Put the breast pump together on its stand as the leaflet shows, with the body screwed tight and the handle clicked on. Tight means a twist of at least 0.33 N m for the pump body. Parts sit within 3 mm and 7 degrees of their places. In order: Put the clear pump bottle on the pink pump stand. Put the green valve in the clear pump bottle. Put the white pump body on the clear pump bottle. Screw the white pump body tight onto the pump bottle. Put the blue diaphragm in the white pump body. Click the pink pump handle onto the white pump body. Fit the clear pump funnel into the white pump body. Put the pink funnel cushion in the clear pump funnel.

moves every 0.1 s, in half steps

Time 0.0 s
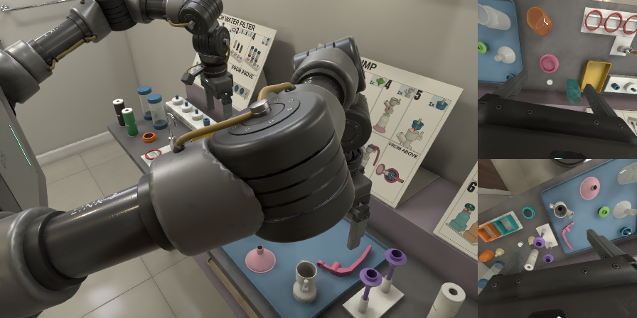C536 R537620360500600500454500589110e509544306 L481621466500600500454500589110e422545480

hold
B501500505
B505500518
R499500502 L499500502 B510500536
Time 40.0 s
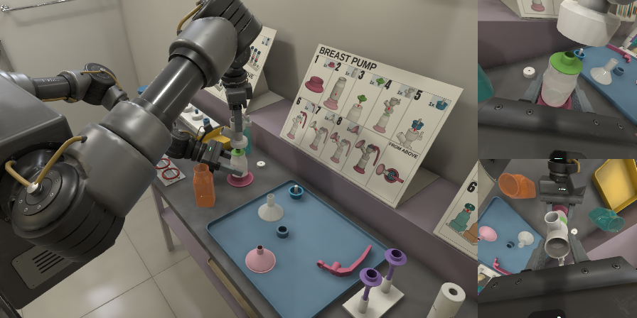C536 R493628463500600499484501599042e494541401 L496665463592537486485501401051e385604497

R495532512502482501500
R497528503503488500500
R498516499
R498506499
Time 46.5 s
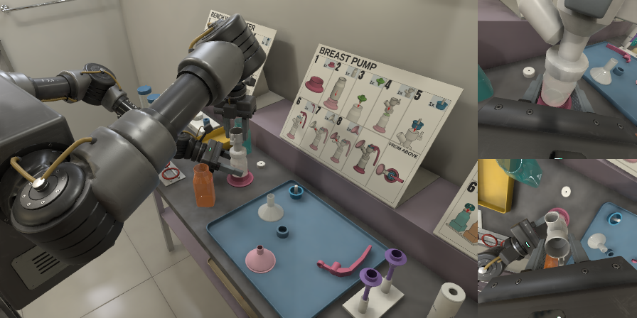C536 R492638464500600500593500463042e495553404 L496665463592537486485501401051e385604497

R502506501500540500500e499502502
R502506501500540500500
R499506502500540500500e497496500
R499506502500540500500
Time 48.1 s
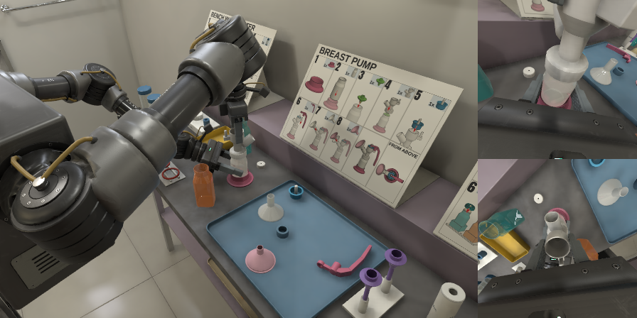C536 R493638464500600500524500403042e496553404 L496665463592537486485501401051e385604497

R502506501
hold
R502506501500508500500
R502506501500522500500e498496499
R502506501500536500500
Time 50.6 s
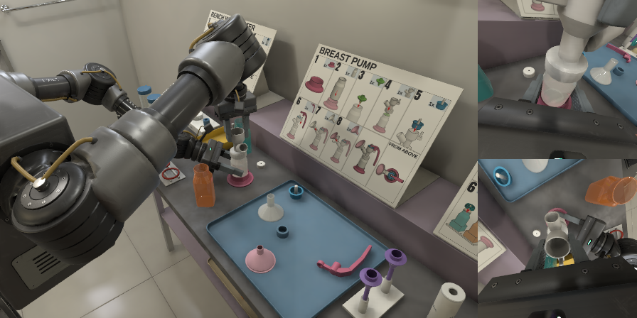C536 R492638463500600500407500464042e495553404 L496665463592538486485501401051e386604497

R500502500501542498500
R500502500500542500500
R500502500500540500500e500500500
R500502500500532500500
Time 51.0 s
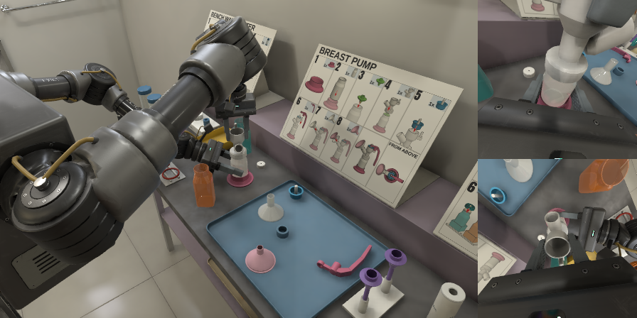C536 R492638463500600500400500491042e496554404 L496665463592538486485501401051e385604497

hold
R500502500500506500500
hold
hold
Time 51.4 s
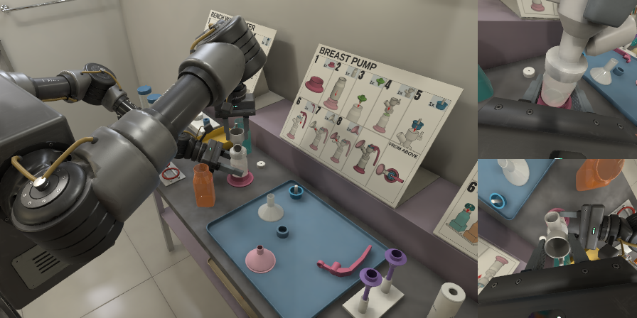C536 R492638463500600500400500495042e496553404 L496665463592537486485501401051e385604497

R501502498500516500500
R501502498500532500500e501498498
R501504498500540500500e498494499
R500502500500540500500
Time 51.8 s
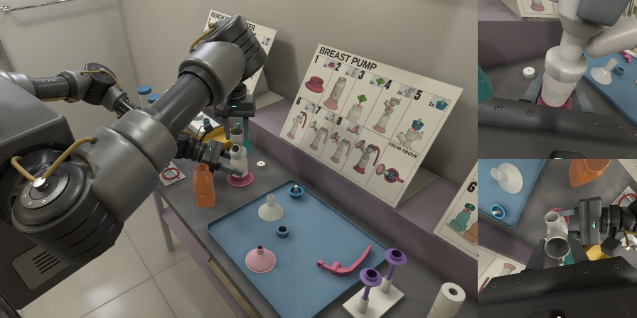C536 R492638463500600500401500515042e496553404 L496665463592538486485501401051e386604497

R500502500500542500500
R500502500500542500500e502504501
R500502500500542500500e501498498
R500502500500542500500
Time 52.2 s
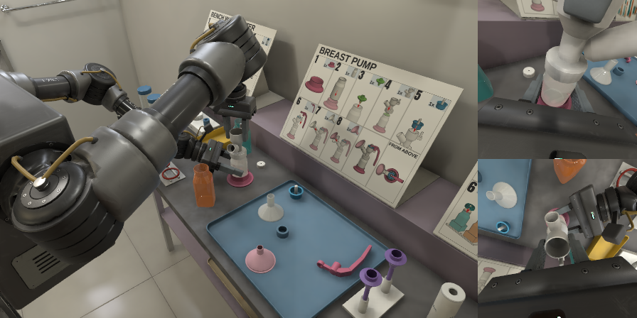C536 R492638463500600500409500542042e496553404 L496665463592537486485501401051e385604497

R500502500500542500500
R502502501500542500500
R500502500500542500500
R500502500500540500500
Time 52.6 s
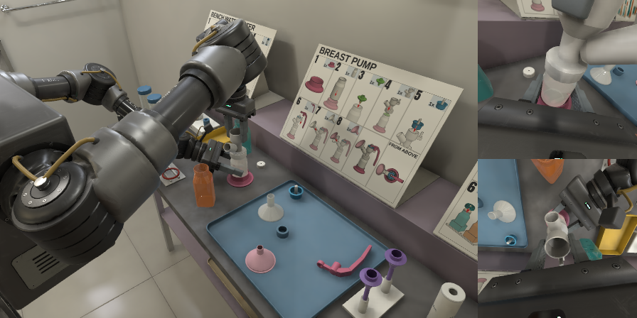C536 R492638463500600499424500565042e496555404 L496665463592537486485501401051e385604497

R500502500500526500500e500500500
hold
hold
hold
R500502500500500500516
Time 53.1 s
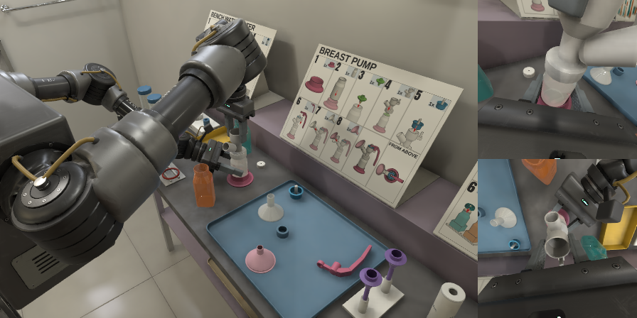C536 R492638463500600499430500571042e496555404 L496665463592537486485501401051e385604497

hold
hold
hold
R500492500
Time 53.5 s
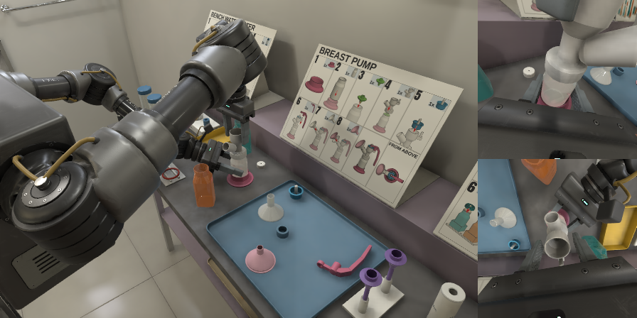C536 R492639464500600499430500571058e496555404 L496665463592537486485501401051e385604497

R502480501
R502470501
R500466500e492466494
R498464499e492466494
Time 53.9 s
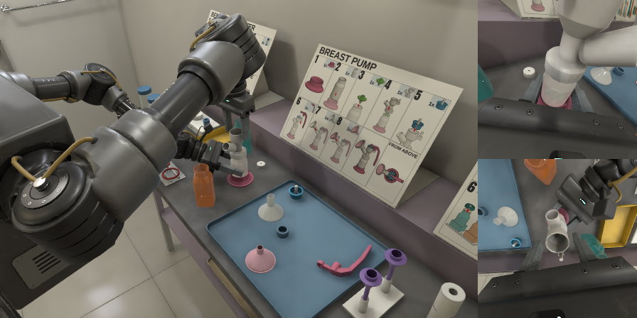C536 R492635464500600499430500571058e495551404 L496665463592537486485501401051e385604497

R498464499e491468495
R498474499500492500500
R501486498500476500500
R501496498500456500500
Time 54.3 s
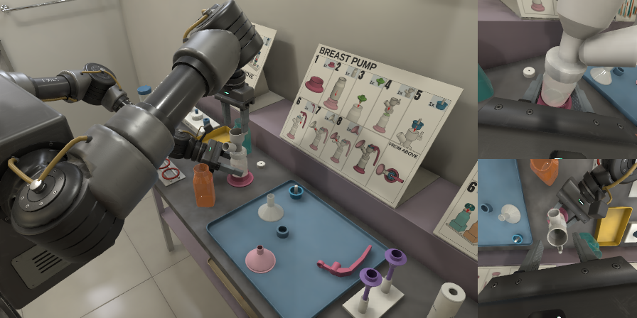C536 R492629463500600500427500569058e494546403 L496665463592537486485501401051e385604497

R500500500500438500500
R500500500500422500500
R500500500500408500500
R500500500500400500500
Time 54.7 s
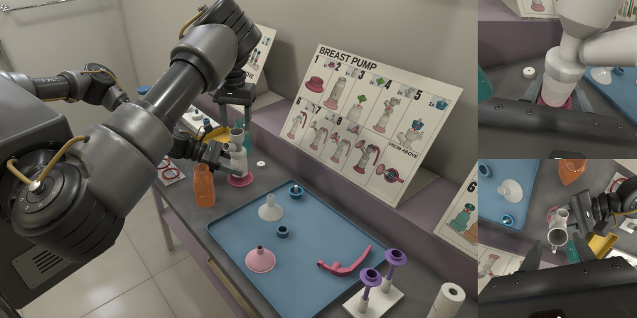C536 R492629463500600500403500523058e493544402 L496665463592537486485501401051e385604497

R498500499500394500500
R498500499500394500500
R500498500500394500500
R500500500500394500500
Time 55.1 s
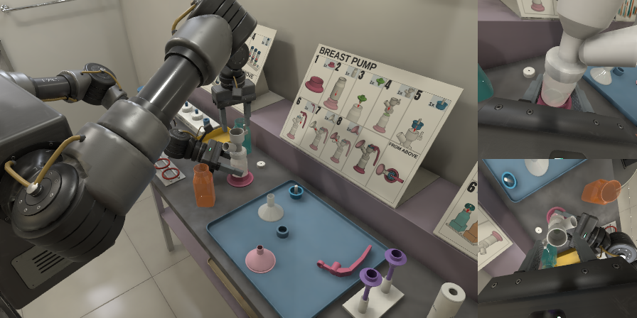C536 R492629463500600500407500462058e491540402 L496665463592537486485501401051e385604497

R500498500500396500500e497494497
R500500500500396500500e503502497
R500500500500396500500e506508499
R502500501500394500500
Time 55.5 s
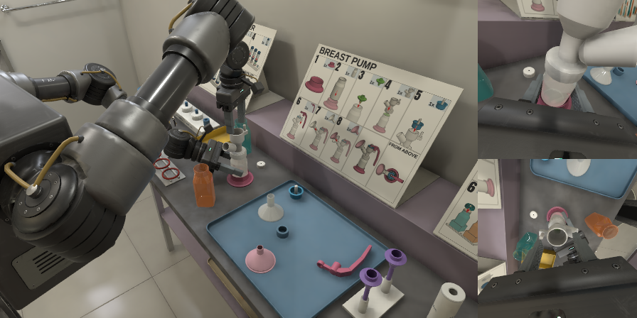C536 R492629463500600500462500408058e490540402 L496665463592537486485501401051e385604497

R500500500500394500500e501498498
R500500500500394500500e501500498
R498500499500396500500e504502498
R500500500500394500500
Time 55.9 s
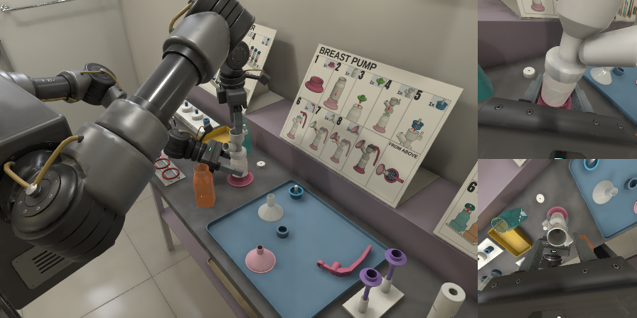C536 R492629464500600500531500405058e491540402 L496665463592537486485501401051e385604497

R500500500500394500500e500496497
R498500499500396500500e501502498
R500500497500396500500e504504498
R501500498500396500500e501500498
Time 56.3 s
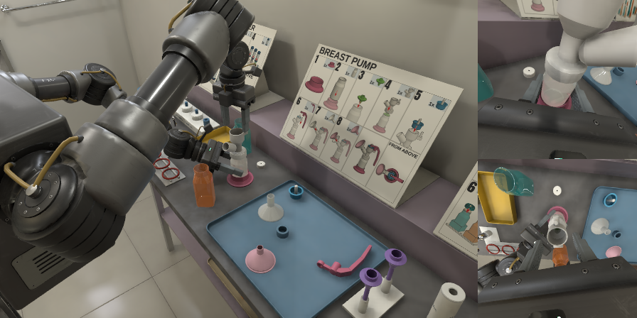C536 R492629464500600500585500448058e490539402 L496665463592537486485501401051e385604497

R500498500500394500500e500500500
R500500500500394500500e502502501
R499500502500394500500
R500500500500394500500e499500502
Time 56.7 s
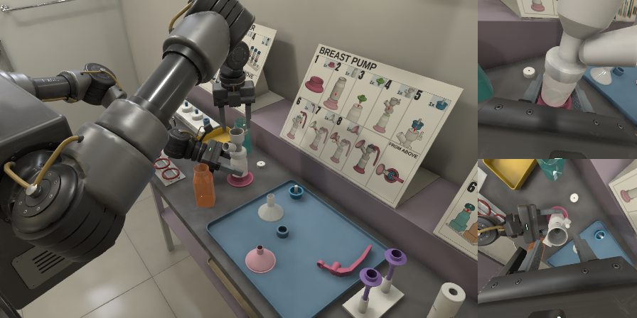C536 R492629464500600500599500516058e490539402 L496665463592537486485501401051e385604497

R500498500500394500500e500502500
R501500498500394500500e503504500
R501500498500394500500e500500500
R500500500500394500500e500500500
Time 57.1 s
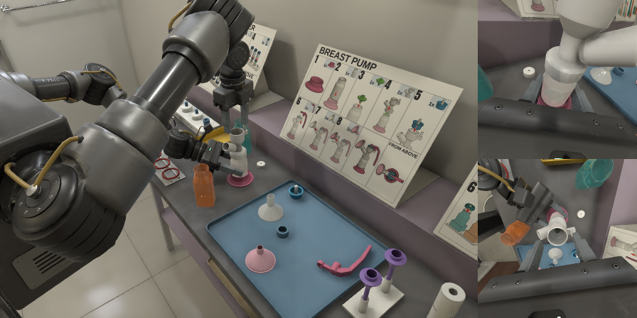C536 R492629464500600500564500577058e490539402 L496665463592537486485501401051e385604497

R500500500500394500500e502502501
R500500500500400500500
R500500500500410500500
R500498500500426500500
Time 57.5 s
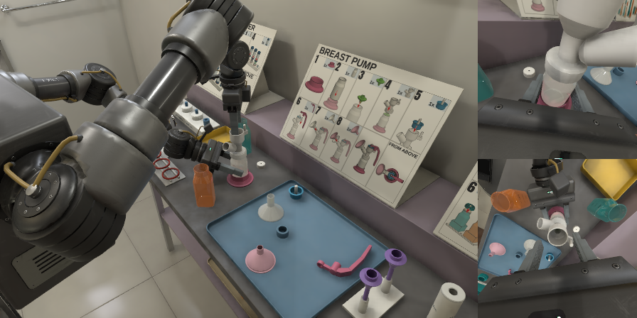C536 R492629464500600500502500600058e490538402 L496665463592537486485501401051e385604497

R500498500500442500500
R498504499500462500500
R500512500500480500500
R500520500
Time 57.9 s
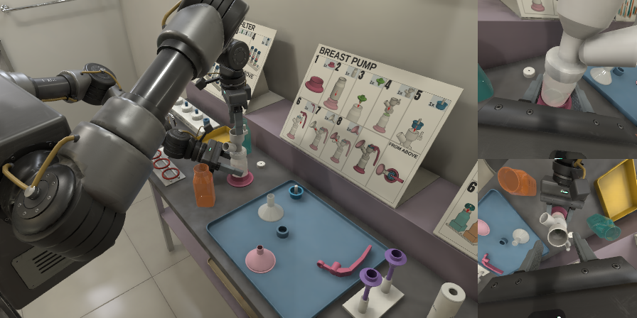C536 R492630463500600500473500596058e488537402 L496665463592537486485501401051e385604497

R502528501
R500532500
R500532500
R500526500
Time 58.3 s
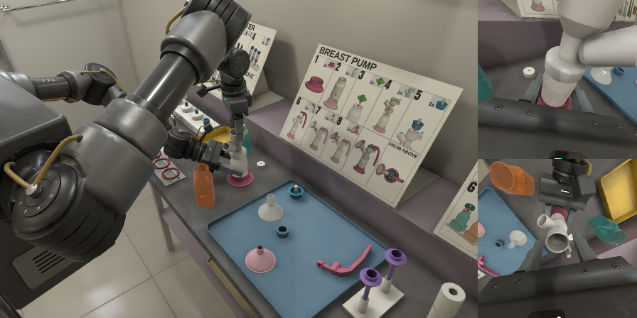C536 R492635464500600500473500596058e489540403 L496665463592537486485501401051e385604497

R500520500
R498510499
R498504499
hold
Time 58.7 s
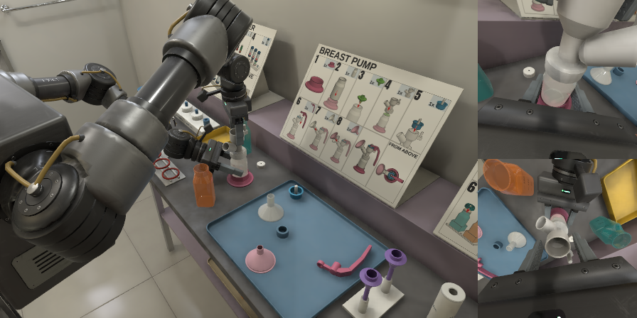C536 R492638464500600500473500596058e490542404 L496665463592537486485501401051e385604497

hold
R500500500500500500472
hold
hold
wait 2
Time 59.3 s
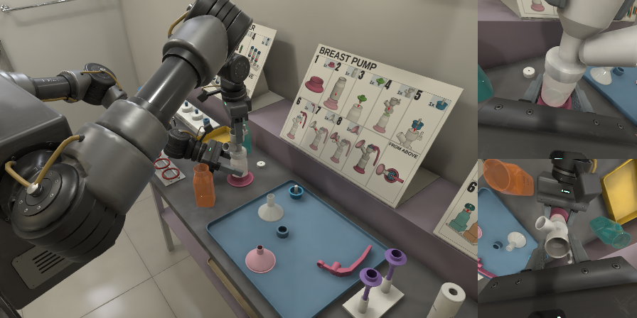C536 R492638464500600500473500596042e490542404 L496665463592537486485501401051e385604497

hold
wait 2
R500500500500516500500
R500500500500530500500
R500500500500540500500
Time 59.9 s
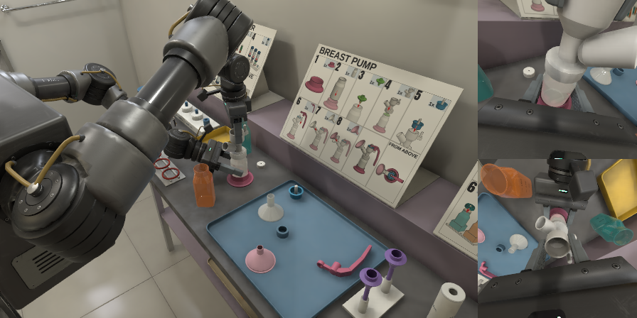C536 R492638464500600500482500598042e490543404 L496665463592537486485501401051e385604497

R501500498500540500500
R501500498500542500500
R500500497500542500500
R500500497500542500500
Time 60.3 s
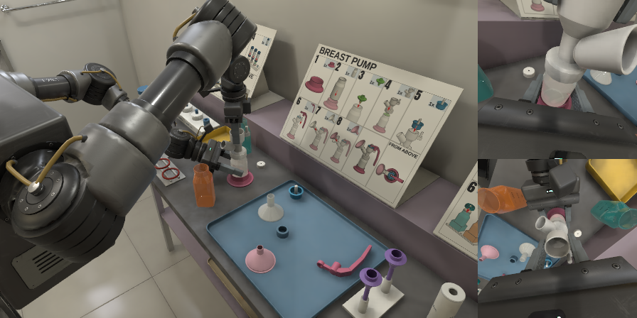C536 R492638464500600500510500600042e491544403 L496665463592537486485501401051e385604497

R501500498500540500500
R500500500499540502500
R500500500499540502500
R500500497500540500500
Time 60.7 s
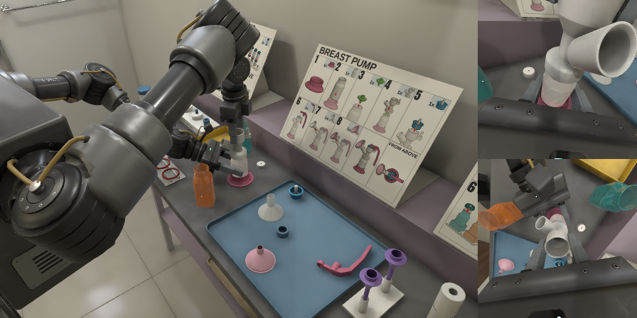C536 R492638464500600500536500593042e492546403 L496665463592538486484501401051e386604497

R500500497500540500500
R500500497500540500500
R500500497499540502500
R498500499499540502500
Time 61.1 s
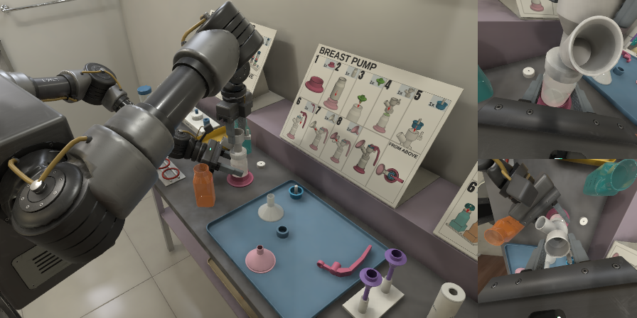C536 R492638464500600500560500580042e494548403 L496665463592538486484501401051e386604497

R498502499499540502500
R498500499500540500500
R498500499500540500500
R500500500499540502500
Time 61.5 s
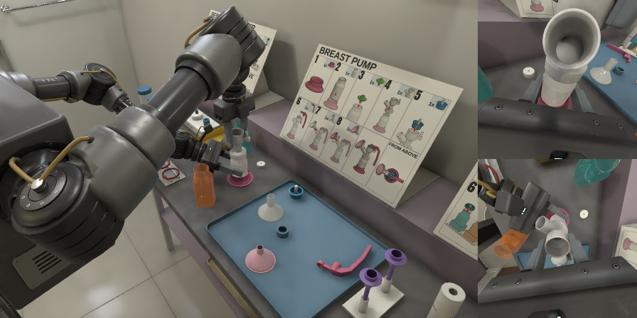C536 R492638464500600500579500561042e495550403 L496665463592537486484501401051e385604497

R500500500499540502500
R500500500500540500500
R498500499500540500500
R498500499500540500500
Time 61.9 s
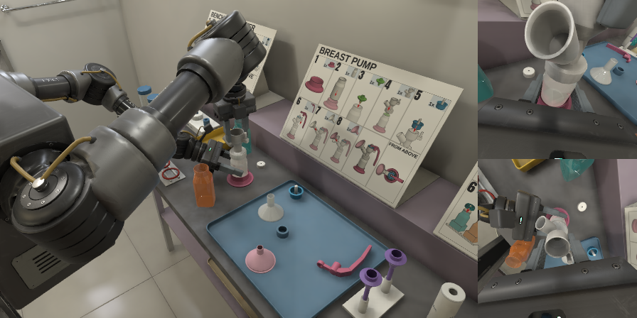C536 R492638464500600500593500538042e495551403 L496665463592537486484501401051e385604497

R500500497499540502500
R500500500499540502500e500502500
R500500500499540502500
R498500499500540500500
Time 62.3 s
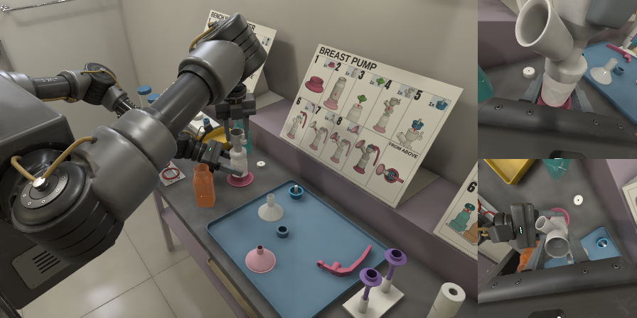C536 R492638464499600500599500512042e496552404 L496665463592538486484501401051e385604497

R498500499500540500500e500500500
R498500499500540500500
R498500499499540502500
R498500499500542500500
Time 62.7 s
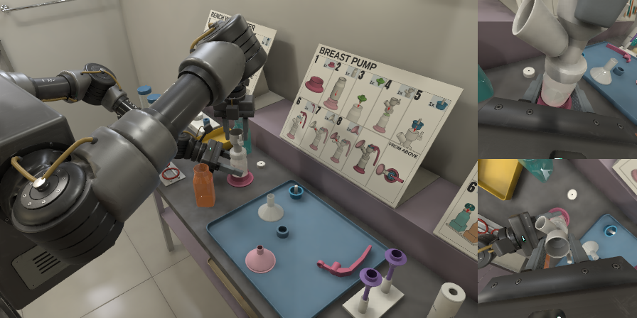C536 R492638464500600500599500484042e496553404 L496665463592537486484501401051e385604497

R498500499500538500500
R498500499500524500500
R500500500499510502500
hold
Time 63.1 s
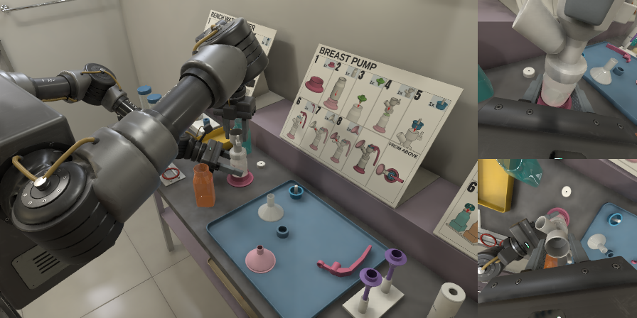C536 R492638464500600500594500467042e496554404 L496665463592537486484501401051e385604497

hold
R498500499500500500500
hold
hold
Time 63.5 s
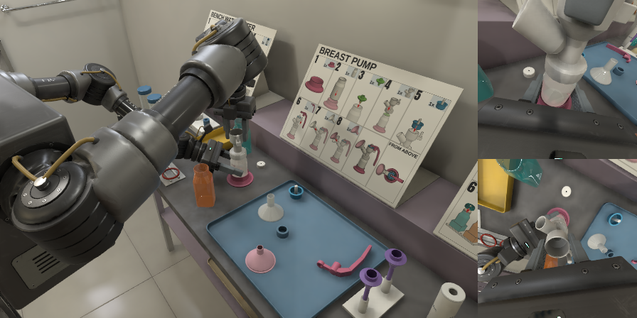C536 R492638464500600500594500467042e496554404 L496665463592537486485501401051e385604497

R498500499500516500500e498492499
R498500499500530500500e496486499
R498500499500540500500
R498500499500542500500
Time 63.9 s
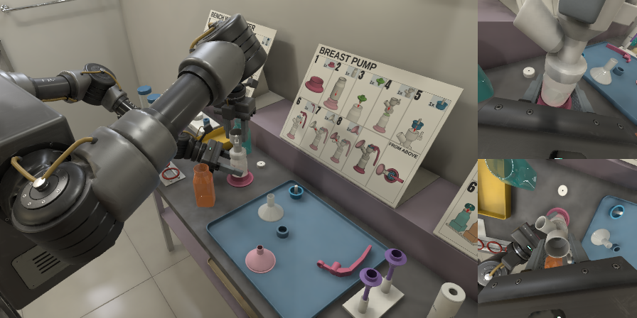C536 R492638464500600501588500453042e496553404 L496665463592537486484501401051e385604497

R498502499499542502500e500502500
R500502500499542502500 L502500501499500502500
R498500499499542502500
R498500499500542500500e504504498
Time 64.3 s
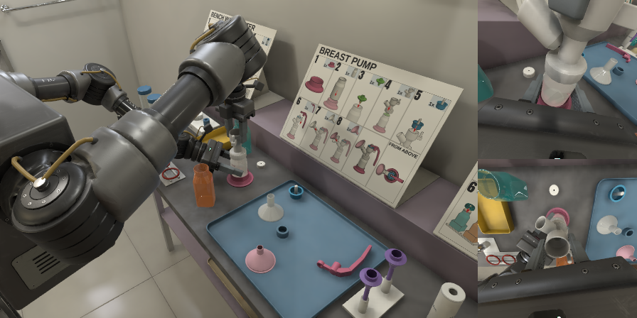C536 R492638464500600500574500433042e496553404 L496665463592537486484501401051e385604497

R498500499500540500500e501498498
R500500497499540502500e498492499
R500500497499542502500
R498500499500542500500
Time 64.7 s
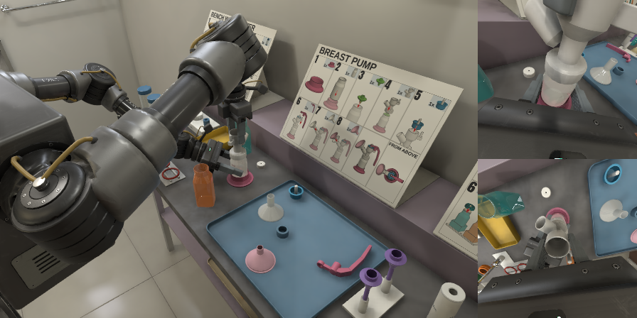C536 R492638464500600501550501413042e496553404 L496665463592537486484501401051e385604497

R498500499500542500500e499502502
R500500500499542502500e497498500
R500500500499542502500
R498500499500542500500
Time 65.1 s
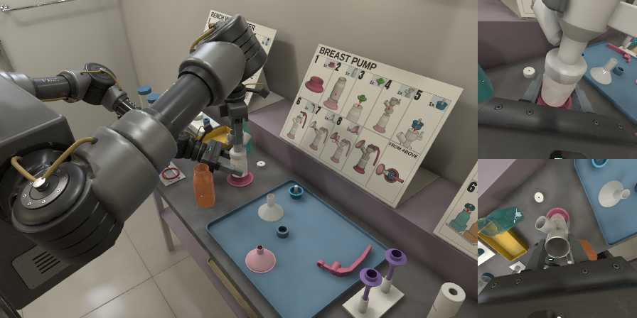C536 R492639464500600501527501404042e496553404 L496665463592537486484501401051e385604497

R498500499500540500500e500498500
R500500500499540502500 L501500498
R500500500499542502500e497498500
R500500500500542500500
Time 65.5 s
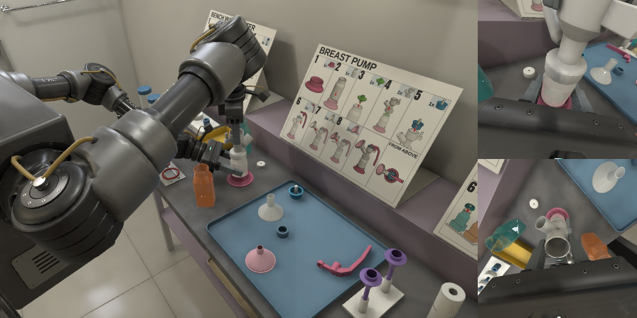C536 R492639464500600500497500400042e496553404 L496665463592537486484501401051e385604497

R498500499500542500500e500500500
R500500500500540500500e497496500
R500500500500540500500
R500502500500538500500
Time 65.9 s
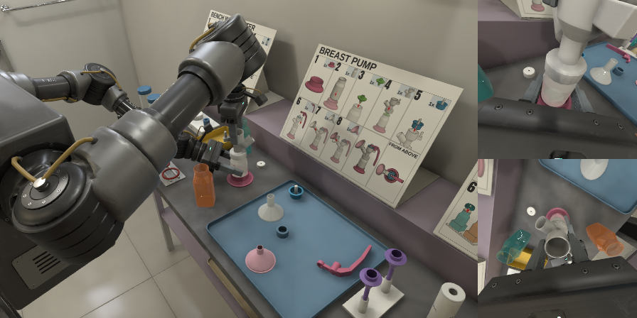C536 R492639463501600500469500405042e495553404 L496665463592537486484500401051e385604497

R500502500500526500500
hold
hold
hold
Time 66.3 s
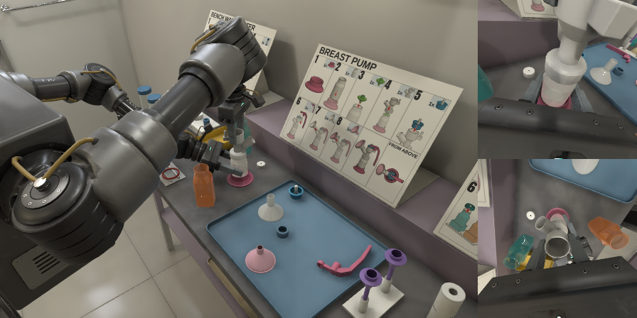C536 R492639463501600500459500409042e496554404 L496665463592537486484500401051e385604497

R500500500500514500500e498494499
R500500500500528500500e498492499
R500500500500536500500
R499500502500538500500
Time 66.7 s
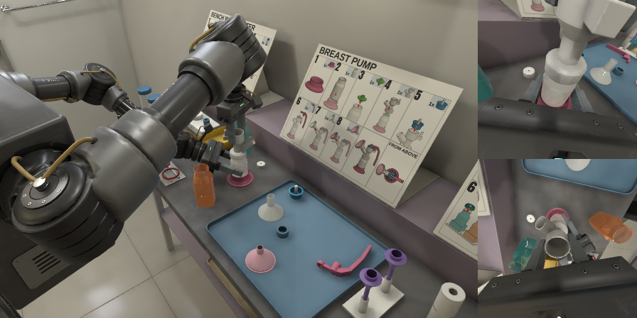C536 R492639463501600500446501416042e495553404 L496665463592537486484500401051e385604497

R499500502500538500500
R499500502500536500500e497498500
R500500500500536500500
R500500500500536500500e500494497
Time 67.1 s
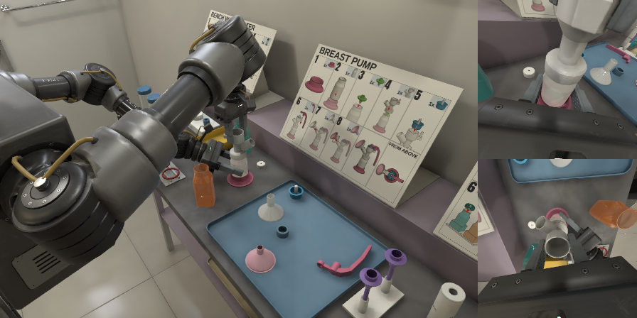C536 R492639464501600500427500432042e495553404 L496665463592537486484500401051e385604497

R500500500500536500500
R500500500500536500500
R500500500500538500500e501502498
R500500500500538500500e500494497
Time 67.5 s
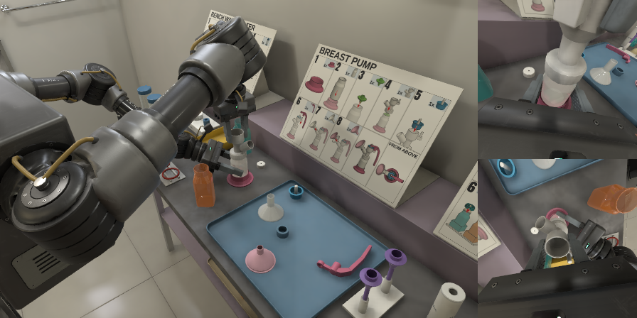C536 R492639464501600500412501452042e495554404 L496665463592537486484500401051e385604497

R500500500500536500500
R500500500500534500500
R500500500500524500500
hold
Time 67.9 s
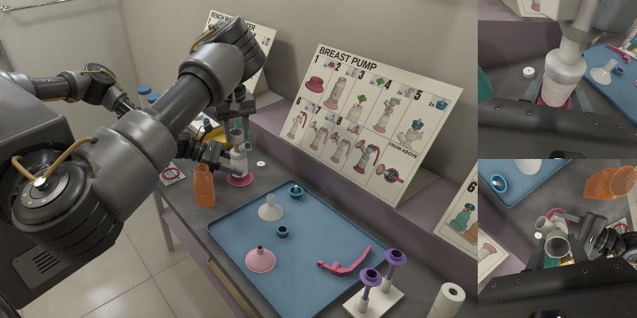C536 R492639464501600500404501471042e495554404 L496665463592537486484500401051e385604497

hold
hold
R500500500500514500500e498494499
R500500500500526500500
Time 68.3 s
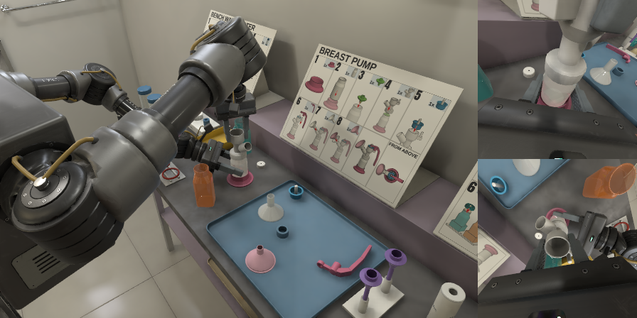C536 R492639464501600500403501476042e495553404 L496665463592537486484500401051e385604497

R500500500500534500500e498496499
R500500500500536500500
R500500500500536500500
R500500500500538500500e500500500
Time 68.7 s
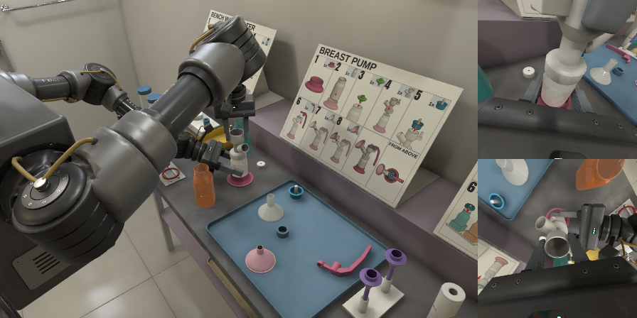C536 R492639463501600500400501499042e495554404 L496665463592538485484500401051e385604497

R500500500500536500500
R500500500500536500500
R500500500500536500500e500502500
R501500498500536500500
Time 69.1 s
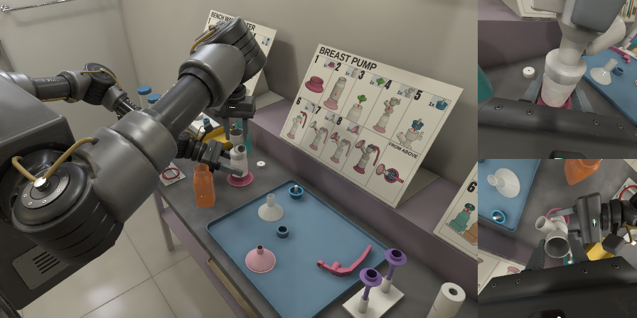C536 R492639464501600500403501524042e495554404 L496665463592538486484500401051e385604497

R501500498500536500500e501496498
R501500498500534500500
R500500500500522500500e497494500
R500500500500510500500
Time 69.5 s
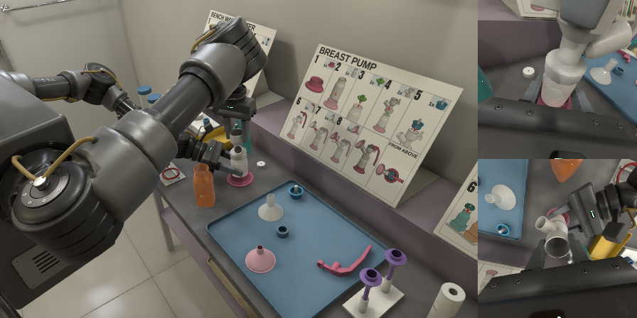C536 R492639463500600500410500544042e496553404 L496665463591538486484500401051e386604497

R500500500
hold
hold
L500500500500500500515
L500500500501500498509
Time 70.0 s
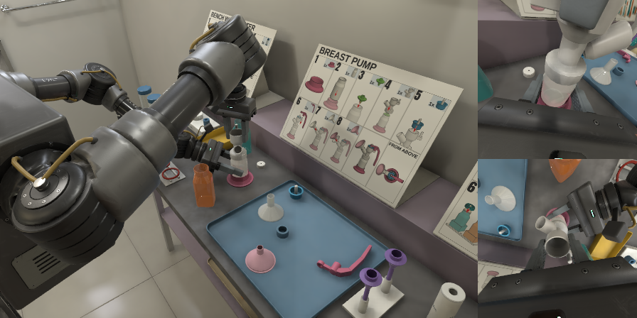C536 R492639463500600500410500544042e496553404 L496665463591538486484500401051e386604497

hold
hold
hold
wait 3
R500500500500488500500
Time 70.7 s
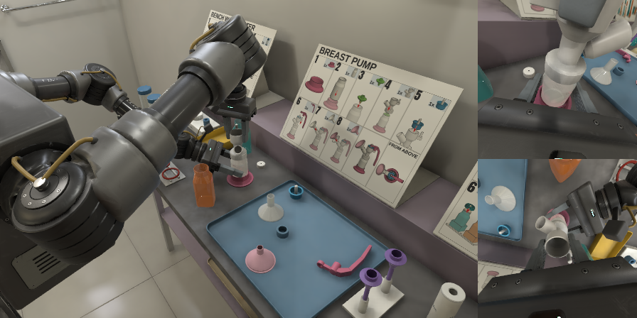C536 R492639463500600500410500544042e496553404 L496665463592537486484501401060e385604497

R500498500500474500500
R497498500500466500500
R497496500500466500500
R498498499500466500500
